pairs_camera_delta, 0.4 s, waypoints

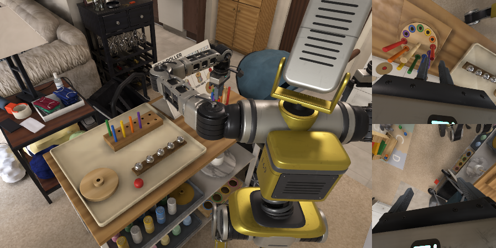R 663 -90 943, 0 74 67, -100 -2 2, 110. L 150 -134 1151, 0 74 67, -56 56 -62, 25. Base. Camera 858, 0 -74 -67

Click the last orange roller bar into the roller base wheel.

R: position x=+0 y=+0 z=+0 | L: position x=-136 y=+14 z=-31 rotation rx=+0.0 ry=-6.1 rz=-5.4 | base forward=+0 left=+0 turn_left=+0.0
